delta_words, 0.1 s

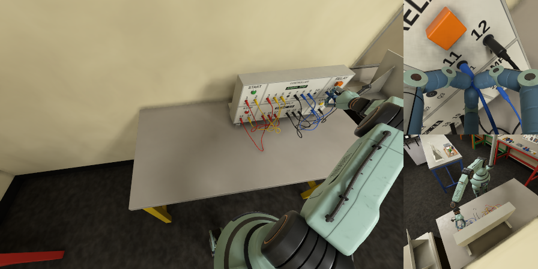R 707 555 664, 0 45 89, 35 84 -42, 6, tips 0 -8 131, 10 7 131, -10 7 130. Base. Head -9 54. Camera 762, 0 81 58, 100 0 0

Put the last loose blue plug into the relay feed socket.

R left 3 up 1 away 10 tipaway 0 close 6t500501499i498498499m503498500 B500500500 E501500
